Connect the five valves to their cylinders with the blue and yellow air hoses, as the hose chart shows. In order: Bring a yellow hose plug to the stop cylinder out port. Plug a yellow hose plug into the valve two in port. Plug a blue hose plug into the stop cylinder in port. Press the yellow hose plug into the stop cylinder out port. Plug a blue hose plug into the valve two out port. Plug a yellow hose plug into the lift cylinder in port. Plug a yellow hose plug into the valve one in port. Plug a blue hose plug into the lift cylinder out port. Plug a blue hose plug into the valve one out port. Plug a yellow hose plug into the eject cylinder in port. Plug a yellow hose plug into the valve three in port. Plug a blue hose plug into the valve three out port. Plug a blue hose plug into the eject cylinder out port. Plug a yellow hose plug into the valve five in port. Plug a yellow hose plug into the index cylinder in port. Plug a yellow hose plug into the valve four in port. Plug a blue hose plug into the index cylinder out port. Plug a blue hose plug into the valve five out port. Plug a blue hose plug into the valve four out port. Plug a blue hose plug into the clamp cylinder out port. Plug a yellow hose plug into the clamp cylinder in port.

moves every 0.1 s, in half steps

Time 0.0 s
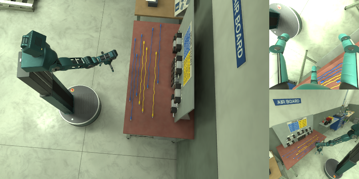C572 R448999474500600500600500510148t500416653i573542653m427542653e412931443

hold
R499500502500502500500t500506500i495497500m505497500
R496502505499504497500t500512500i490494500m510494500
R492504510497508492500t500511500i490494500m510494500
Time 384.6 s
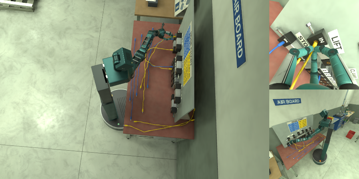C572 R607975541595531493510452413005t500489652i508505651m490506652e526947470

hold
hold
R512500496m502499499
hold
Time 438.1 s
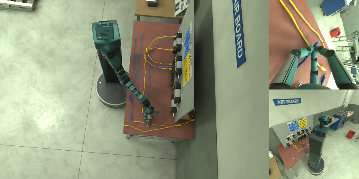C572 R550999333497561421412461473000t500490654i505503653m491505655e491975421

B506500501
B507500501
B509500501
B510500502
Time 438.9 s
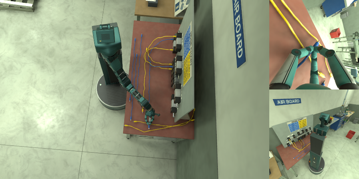C572 R552999327498562421412461472000t500490654i505503653m491505655e493975414

B510500501
B509500501
B508500501
B507500501
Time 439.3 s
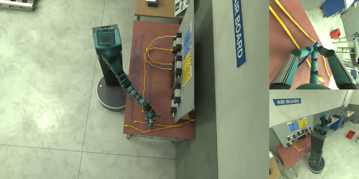C572 R554999323498562421412461472000t500490654i505503653m491505655e494975411

B505500501
B504500501
hold
hold
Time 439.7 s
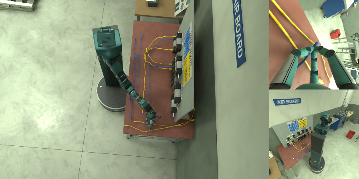C572 R555999321498562421412461471000t500490654i505503653m491505655e494975409

B501500500
B503500501
B505500501
B506500501
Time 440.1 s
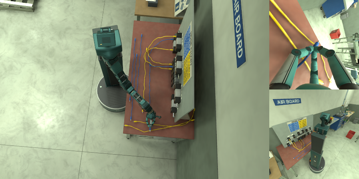C572 R555999320498561421413461471000t500490654i505503653m491505655e495975408

B508500501
B509500501
B509500502
B510500502
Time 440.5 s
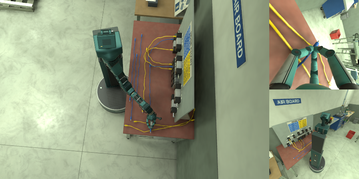C572 R556999317499562421413461471000t500490654i505503653m491505655e496975405

B511500502
B511500502
B510500502
B510500502
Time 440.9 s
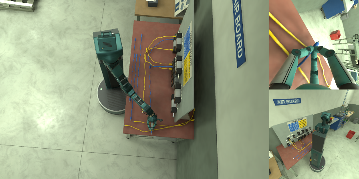C572 R558999313499562421413461470000t500490654i505503653m491505655e497975401

B509500501
B508500501
B507500501
B506500501
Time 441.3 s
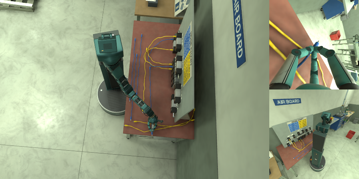C572 R559999310499562421413461470000t500490654i505503653m491505655e498975397

B504500501
hold
B501500500
B503500500
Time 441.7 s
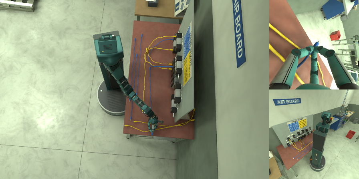C572 R560999309499562421413461470000t500490654i505503653m491505655e498975396

B505500501
B506500501
hold
hold
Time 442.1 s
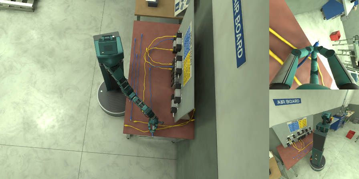C572 R561999307500562421413461470000t500490654i505503653m491505655e499975394

hold
hold
hold
hold
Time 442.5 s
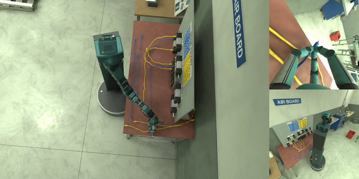C572 R560999308500561421413461470000t500490654i505503653m491505655e499975395

R501504498
R501504503
R500508506
R499512508
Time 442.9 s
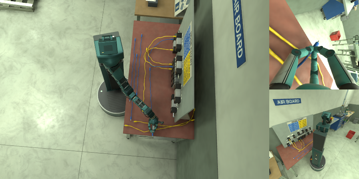C572 R561999308500561421413461470000t500490654i505503653m491505655e499975395

R500516506
R500516504
R500510504
R500506504
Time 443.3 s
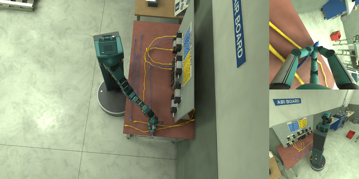C572 R561999309500561421413461470000t500490654i505503653m491505655e499975395

hold
hold
hold
Rt500508496i494496496m510494494
Rt500502497i500500498m504498496
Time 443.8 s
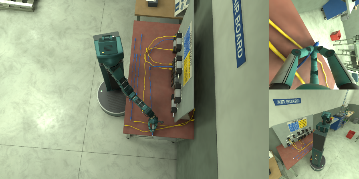C572 R561999310500562421413461470000t500490654i505503653m491505655e499975396

Rt500495498i508504499m496502497
Rt500493498i510506500m494504498
Rt500493499m494504499
hold
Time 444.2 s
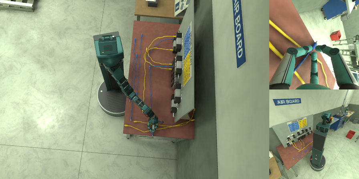C572 R561999310500561421413461470014t500484652i513507652m487508652e499975395

Rt500499500m498501500
hold
hold
hold
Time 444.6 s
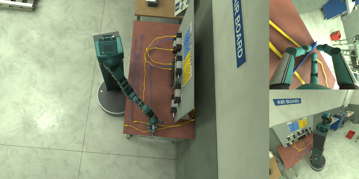C572 R561999310500561421413461470018t500483652i515509653m485509652e499975395

hold
hold
hold
R500498500
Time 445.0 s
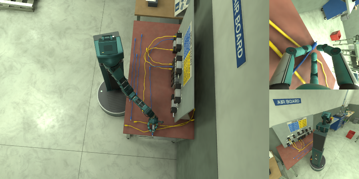C572 R561999310500562421413461470018t500483652i515509653m485509652e499975395

R500488500e500488500
R500472500e500472500
R500456500e500460500
R499448502e499458502
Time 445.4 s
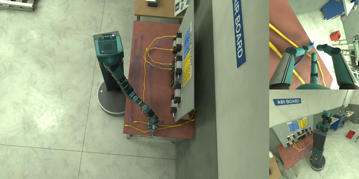C572 R561999309500561421413461470018t500483652i515509653m485509652e499970396

R499450502e499458502
R500456500e500458500
R501458498e500458500
R501458498e500458500
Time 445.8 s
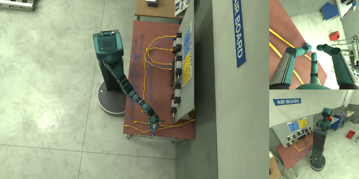C572 R561999310500562421413461470018t500483652i515509653m485509652e499961396

R500464500e500458500
R498478499e501462498
R500492500
hold
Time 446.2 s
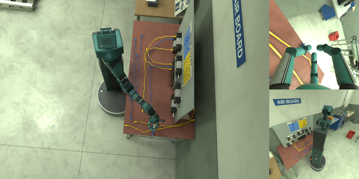C572 R561999309500561421413461470018t500483652i515509653m485509652e499954395

hold
R500498500
hold
R499500504500498500500i498499499m501500500
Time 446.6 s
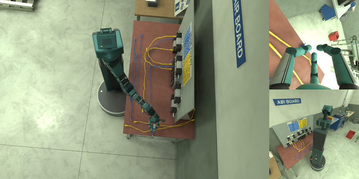C572 R561999310500562421413461470018t500483652i515509653m485509652e499955395

R501500509500494500500t500504498i493496496m506497497
R504500517500488500500t500501500i498499499m501499500
R508500529502480501500t500505498i494496497m506497497
R509502542502472501500t500508497i490494495m510494495
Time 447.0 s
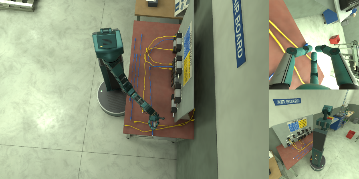C572 R562999314508562422417461460009t500486651i510506650m489506650e496956398

R510502551502466501500t500510495i487493493m513493493
R512502556502464501500t500496502i506504503m495503503
R514502557504464501500
R512504558504464501500
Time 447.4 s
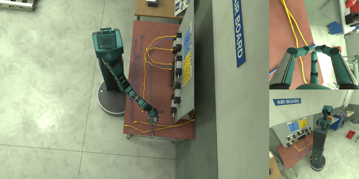C572 R565999327527564428431461439011t500485652i512507651m488507651e491960403

R511504560502464501500
R511504560502464501500
R510504562502464501500
R510504562502466501500
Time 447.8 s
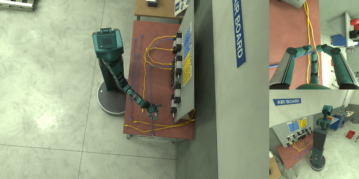C572 R568999338543564437447461425015t500484652i514508652m486508652e486962408

R510506562502466501500
R510506562500466500500
R507506563501466498500
R507506565501464498500
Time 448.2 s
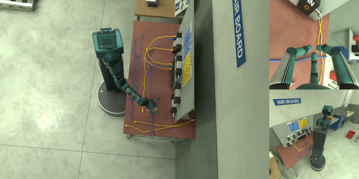C572 R570999354559564451469462413015t500484652i514508652m486508652e483964412

R507508565500464500500
R507508565500464500500
R510510568501464498500
R510512568499464497500
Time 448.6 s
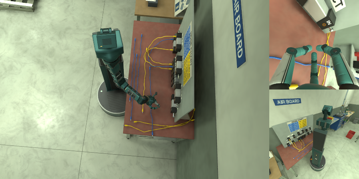C572 R572999369570563468493462408015t500484652i514508652m486508652e480965414

R510514568499462497500
R508514568501462498500
R508514568501462498500
R507516569501464498500
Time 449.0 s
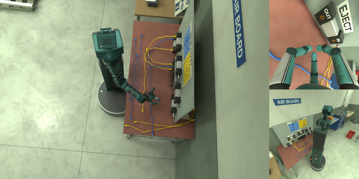C572 R574999384577562488517461410015t500484652i514508652m486508652e480965415

R506514571501464498500
R506512571501464498500
R510510568500464500500
R510510568500464500500
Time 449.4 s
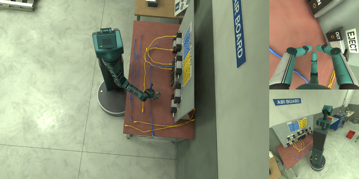C572 R575999399578561509540461417015t500484652i514508652m486508652e482965416

R510508566500464500500
R507508565499466502500
R503508568499466502500
R500508571499464502500
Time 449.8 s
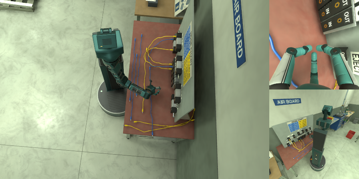C572 R576999415573562528560461430015t500484652i514508652m486508652e486964416

R496506569501464503500
R492506570502464501500
R490506569500464500500
R488506568500464500500
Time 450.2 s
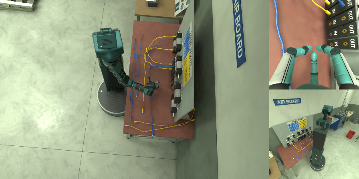C572 R574999430563562546576461448015t500484652i514508652m486508652e490963417

R487506566503462499500
R484508562503462499500
R485508561501462498500
R484508558501464498500
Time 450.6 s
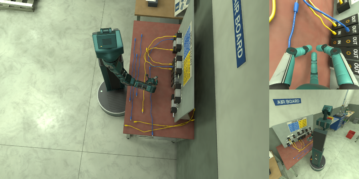C572 R571999442551561560586461467015t500484652i514508652m486508652e495962418

R484506552503464499500
R482506545502464501500
R482504540500466500500
R480502539500466500500
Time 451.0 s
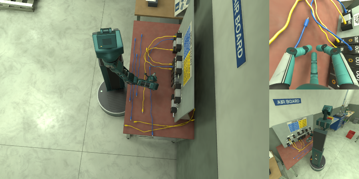C572 R566999454532560573591460492015t500484652i514508652m486508652e501959420

R479502537500464500500
R479502532498464499500
R476502529497464501500
R475502527497464501500
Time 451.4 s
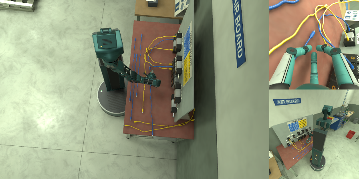C572 R560999461512561578590460517015t500484652i514508652m486508652e508956422

R474502522497468501500
R478502517497476501500
R487500512500482500500
R493500506500490500500
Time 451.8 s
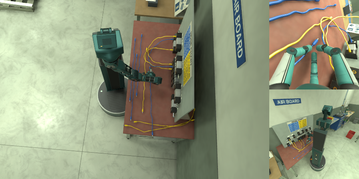C572 R556999464499562579586460532015t500484652i514508652m486508652e512954425

R497500501
R498500499
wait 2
R501500503t500501500i499499500m501499500
R502502507t500504498i495497497m506497497
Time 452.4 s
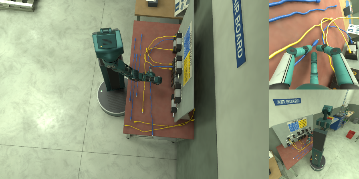C572 R556999464498562578586461533015t500484652i514508652m486508652e512954425

R503506514500502500500t500501500i499499500m502499500
R503508520t500499501i501501501m499501501
R505510521500502500500
R503512519
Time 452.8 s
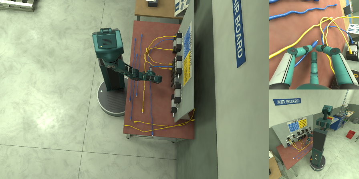C572 R557999468499562578586461532014t500485652i513507652m487507652e513953427

R503514514
R500514511
R502512507
R500510504
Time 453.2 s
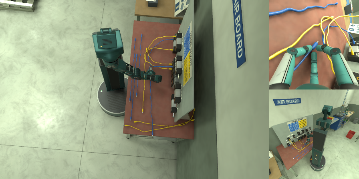C572 R557999470499562579586461531015t500484653i513508652m487508653e517951428

R499506502
R499504502
hold
hold
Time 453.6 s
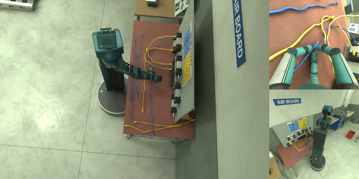C572 R557999471499562579586461532015t500484653i513508652m487508653e518950428

hold
hold
R500502500
hold
R501502498
